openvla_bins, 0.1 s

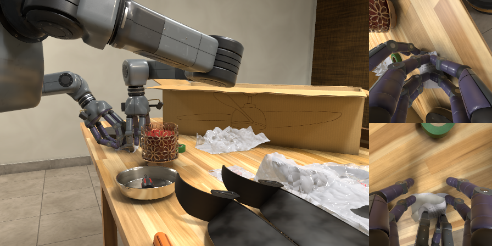R -161 77 1106, 4 98 18, -4 19 -98, 66, tips 22 -43 176, 22 43 176, -22 42 176, -22 -44 176. L -236 72 1103, 62 78 -4, -74 60 32, 0, tips 22 5 175, 22 -8 175, -22 -7 175, -22 6 175. Camera 296, 0 -98 -18

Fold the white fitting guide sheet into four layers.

128 128 128 128 128 128 113 128 128 128 128 128 128 128 128 128 128 128 128 128 128 128 128 128 128 1 128 128 128 128 128 128 128 128 128 128 128 128
